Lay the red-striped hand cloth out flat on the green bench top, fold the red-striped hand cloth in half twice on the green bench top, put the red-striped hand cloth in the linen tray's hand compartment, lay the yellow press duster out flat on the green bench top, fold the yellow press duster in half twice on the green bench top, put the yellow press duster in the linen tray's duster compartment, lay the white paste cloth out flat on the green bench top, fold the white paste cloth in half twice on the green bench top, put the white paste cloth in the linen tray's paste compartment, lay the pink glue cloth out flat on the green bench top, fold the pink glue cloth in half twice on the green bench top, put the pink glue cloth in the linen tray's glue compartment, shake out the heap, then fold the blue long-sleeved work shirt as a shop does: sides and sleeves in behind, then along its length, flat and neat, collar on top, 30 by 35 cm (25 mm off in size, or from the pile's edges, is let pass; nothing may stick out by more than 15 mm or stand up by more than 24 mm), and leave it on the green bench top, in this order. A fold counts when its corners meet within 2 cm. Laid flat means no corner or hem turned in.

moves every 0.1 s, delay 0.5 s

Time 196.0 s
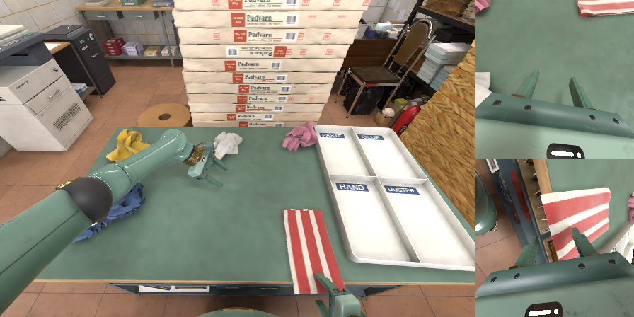C548 R561664273486573567501432574065e629585232 L493647359568573492472516406060e432582295 E500548

hold
hold
R500496498500500500493
R500492497500500500485
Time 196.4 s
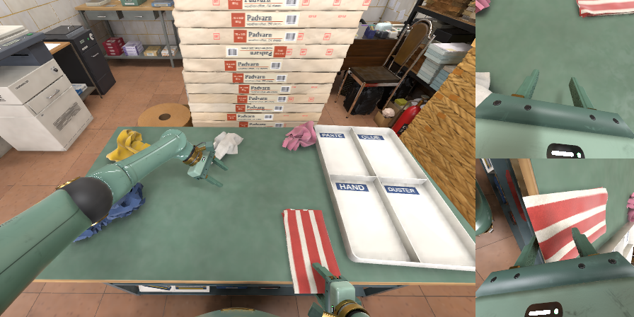C548 R561665279486573567501432574065e629585235 L493647359568573492472516406060e432582295 E500548

R501491496
R501492496500500500490
R500494497
R500496498500500500490
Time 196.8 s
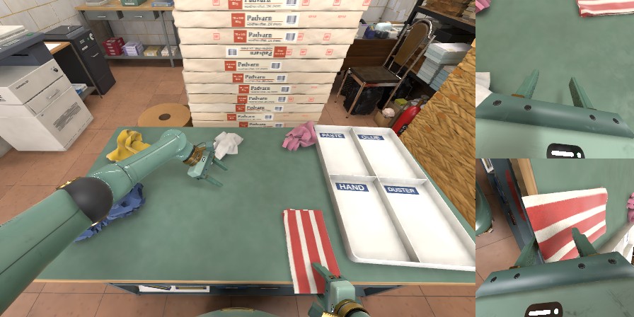C548 R561665279486573567501432574065e629585236 L493647359568573492472516406060e432582295 E500548

R500496498
R500496498
hold
hold
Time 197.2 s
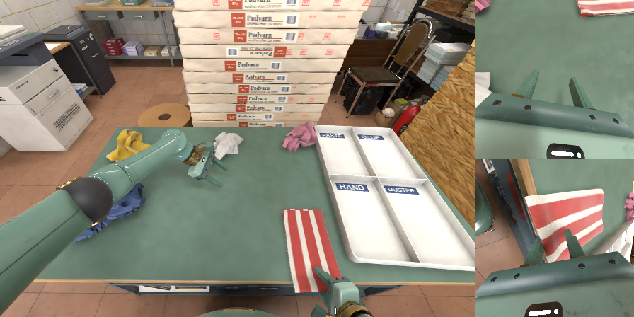C548 R561661278486573567501432574040e630583235 L493647359568573492472516406060e432582295 E500548

R500500500500500500493
R500500499
R500500499500500500492
R500500498
